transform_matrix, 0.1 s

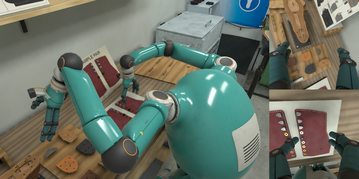R 396 131 908, 4 -11 -99, 31 -94 12, 83, tips 0 -52 145, 12 49 146, -12 48 146. L 244 625 1129, 20 54 -82, 98 -7 19, 126, tips 0 75 145, 12 -74 147, -12 -74 147. Base. Camera -338 676 1611, 64 -50 -58, -62 -79 0
right matrix: 0.950 0.311 0.040 0.396 0.313 -0.943 -0.111 0.131 0.004 0.118 -0.993 0.908; gripper: 0.083; thumb: 0.000 -0.052 0.145; index: 0.012 0.049 0.146; middle: -0.012 0.048 0.146
left matrix: -0.045 0.980 0.196 0.244 0.840 -0.069 0.538 0.625 0.541 0.188 -0.820 1.129; gripper: 0.126; thumb: 0.000 0.075 0.145; index: 0.012 -0.074 0.147; middle: -0.012 -0.074 0.147
base: 0.000 0.000 0.000

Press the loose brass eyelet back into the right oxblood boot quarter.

right matrix: 0.950 0.312 0.020 0.398 0.313 -0.948 -0.062 0.117 0.000 0.065 -0.998 0.938; gripper: 0.100; thumb: 0.000 -0.060 0.146; index: 0.012 0.058 0.147; middle: -0.012 0.058 0.147
left matrix: -0.045 0.980 0.195 0.244 0.840 -0.069 0.538 0.625 0.541 0.188 -0.820 1.129
